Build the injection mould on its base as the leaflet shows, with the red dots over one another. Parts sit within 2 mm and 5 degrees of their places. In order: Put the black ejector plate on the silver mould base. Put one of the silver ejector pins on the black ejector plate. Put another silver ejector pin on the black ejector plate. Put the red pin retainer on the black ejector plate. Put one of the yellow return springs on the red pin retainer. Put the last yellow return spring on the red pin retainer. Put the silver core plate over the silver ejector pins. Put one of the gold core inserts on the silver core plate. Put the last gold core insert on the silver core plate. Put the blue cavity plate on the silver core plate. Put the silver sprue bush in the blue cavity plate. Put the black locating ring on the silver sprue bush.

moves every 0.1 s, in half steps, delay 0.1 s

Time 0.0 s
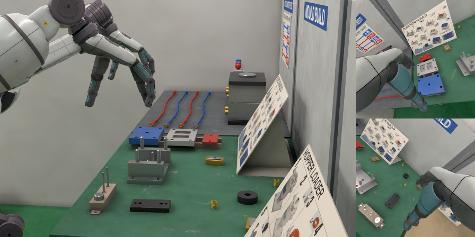C515 R463567552501600500599499512119t521486652i530630654m506630655e350575509 L457579708499600500401499488119t521514652i530370654m506370654e398554811

hold
R502498502500496500500t500503501i500497501m500496500
R504496504500492500500t500507501i500493501m500493500
R508514506500482500500t500510501i500490501m500490500
R514546508500470500500t500511500i500490500m500489500
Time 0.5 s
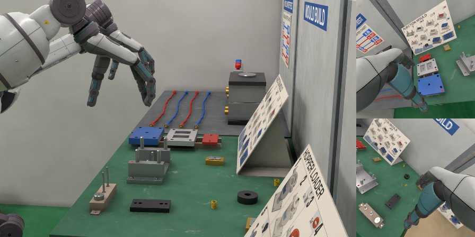C515 R463566552501600500599499516113t521491653i530624655m506625654e350574509 L457579708499600500401499488119t521514652i530370654m506370654e398554811

R520576510502458500500t500510500i500490500m500489500
R524590514502450500500t500511500i500490500m500489500
R524594516502448500500t500511500i500489500m500489500
R522594518500448500500t500506500i500490500m500489500
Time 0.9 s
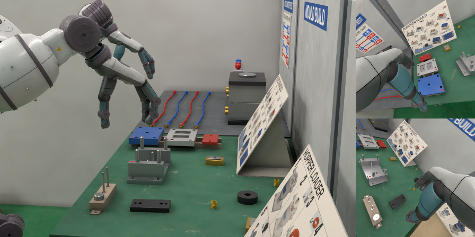C515 R468582555501600500589499547086t521505653i530611655m506611654e352581508 L457579708499600500401499488119t521514652i530370654m506370654e398554811

R522594516502446500500t500509500i500497500m500498500
R524594516502446500500t500501500m500499500
R526594516502448500500t500503500i500498500m500498500
R524594518502448500500t500506500i500494500m500496500
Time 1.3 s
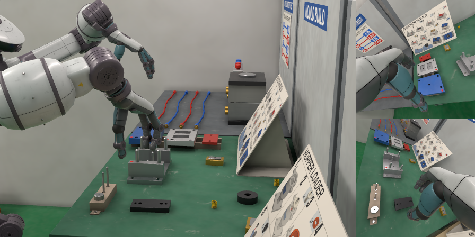C515 R472602559501600500564499577073t522512653i530605655m506606654e354578509 L457579708500600500401500488119t521514652i530370654m506370654e398554811

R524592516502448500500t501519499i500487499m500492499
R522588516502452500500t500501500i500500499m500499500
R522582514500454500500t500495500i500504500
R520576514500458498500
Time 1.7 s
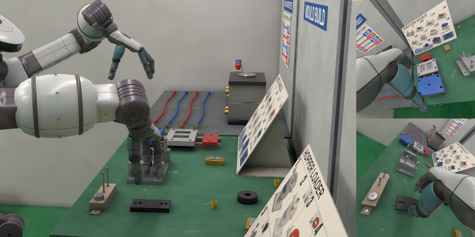C515 R477621562500600501532499595058t522521653i530598654m506600654e363566513 L457579708500600500401500488119t521514652i530370654m506370654e398553811

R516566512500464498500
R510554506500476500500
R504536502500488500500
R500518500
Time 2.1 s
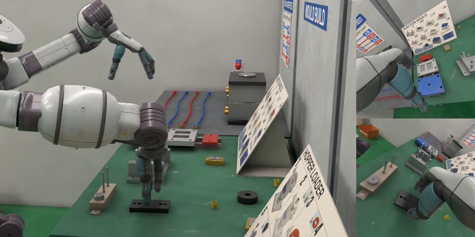C515 R480634564500600501509499600068t522514653i530602655m506602654e375562518 L457579708499600500401499488119t521514652i530370654m506370654e398553811

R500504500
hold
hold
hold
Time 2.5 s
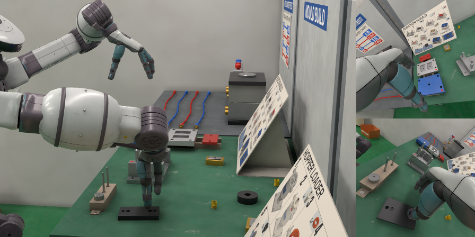C515 R480636564500600501509499600068t522514653i530602655m506602654e376562518 L457579708499600500401499488119t521514652i530370654m506370654e398553811

hold
hold
R496488494
R488480484500498500500
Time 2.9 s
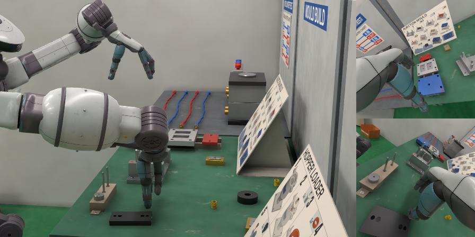C515 R480635564500600501509499600068t522514653i530603655m506602654e376562518 L457579708499600500401499488119t521514652i530370654m506370654e398554811

R476484462500494500500
R464494442500492500500e464520482
R458500434500492500500
R462504440500494500500
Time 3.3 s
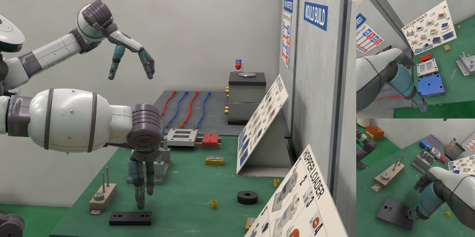C515 R475633555501600501505499600068t522514653i530603655m506602654e370565516 L457579708499600500401499488119t521514652i530370654m506370654e398554811

R474512458500496502500
R486516478500496502500
R496512492
R498506498
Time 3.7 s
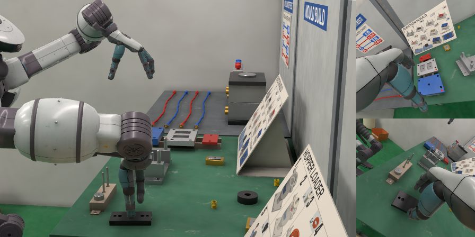C515 R470635548501600502501498600068t522514653i530603655m506602654e365571513 L457579708499600500401499488119t521514652i530370654m506370654e398554811

hold
hold
R496502492
R492506484498500500500
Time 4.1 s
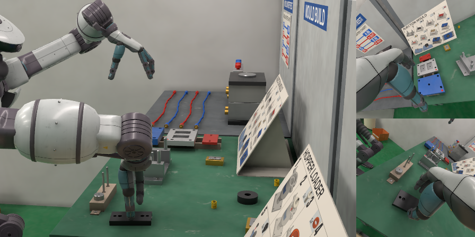C515 R470636547500600501501499600068t522514653i530603655m506602654e365571513 L457579708499600500401499488119t521514652i530370654m506370654e398554811

R492514484
R496522492
R500524498
R500520500
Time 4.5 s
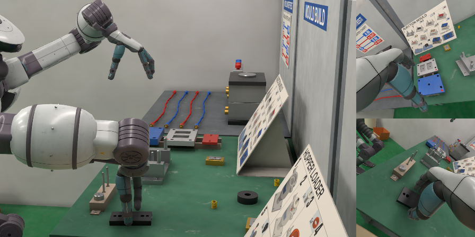C515 R469639545501600501501499600068t522514653i530603655m506602654e363574512 L457579708499600500401499488119t521514652i530370654m506370654e398554811

R500512500
hold
hold
hold
Rt500503500i500498500m500498500
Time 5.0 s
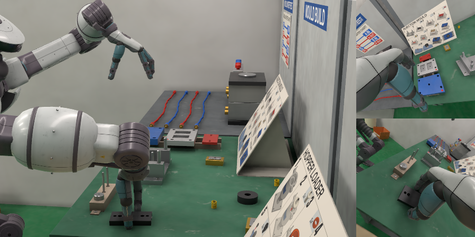C515 R469641545501600501501499600068t522514653i530603655m506602654e364574512 L457579708499600500401499488119t521514652i530370654m506370654e398554811

Rt500506500i500495500m500495500
hold
Ri500495500m500495500
Rt500504500i500495500m500495500
Rt500504500i500495500m500495500
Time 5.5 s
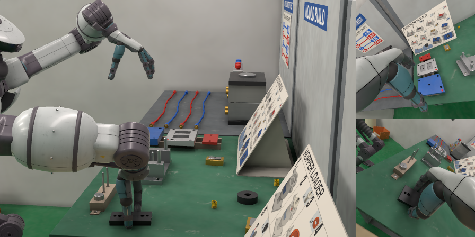C515 R469641545500600500501500600059t522518653i530598655m506596654e364574512 L457579708499600500401499488119t521514652i530370654m506370654e398554811

Rt500504500i500495500m500500499
Rt500504500i500494500m500501500
Rt500504500i500500499
Ri500496499m500498500
Rt501514498i500490498m500494499
Rt502524495i500482497m500491498
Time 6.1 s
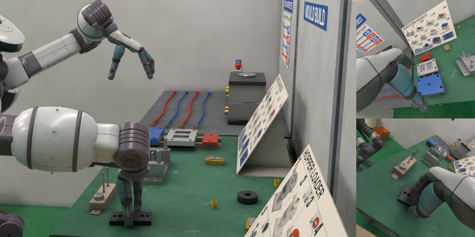C515 R469641545500600500501500600054t522521653i530595654m506596655e364574512 L457579708499600500401499488119t521514652i530370654m506370654e398554811

R500500500500500500500t502527494i500482497m500491498
R500488504t502527494i500481496m500491498
R500472510500504500500t502527494
R502462528500516500500m500491498
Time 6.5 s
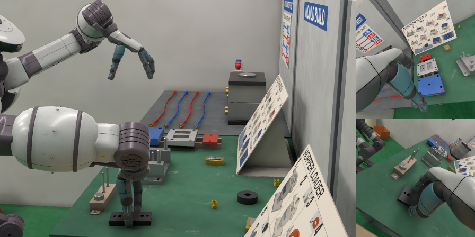C515 R469641545500600500501500600050t522523653i530593654m506594654e363574512 L457579708499600500401499488119t521514652i530370654m506370654e398554811

R504460548500526500500
R506458570500536500500
R510456584500546498500
R510456590500550498500
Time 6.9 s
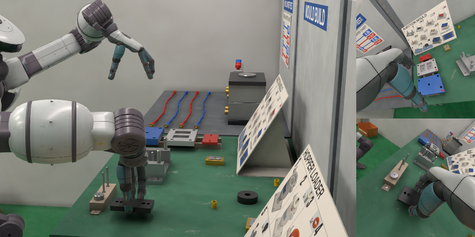C515 R469634554499600500519500598050t522523653i530593654m506594654e360576511 L457579708499600500401499488119t521514652i530370654m506370654e398554811

R508458592502550498500
R508456594502550498500
R510456594500550498500
R510456594500550498500
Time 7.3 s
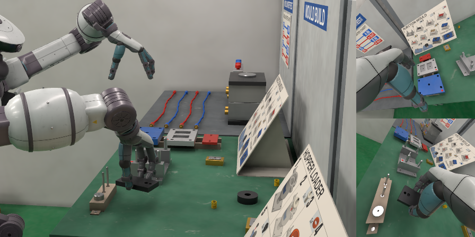C515 R471626573499600500553501585050t522523653i530593654m506594655e357578510 L457579708499600500401499488119t521514652i530370654m506370654e398554811

R510458596502550498500
R508458594502552498500
R510456594500552498500
R510456594500550498500e536380548
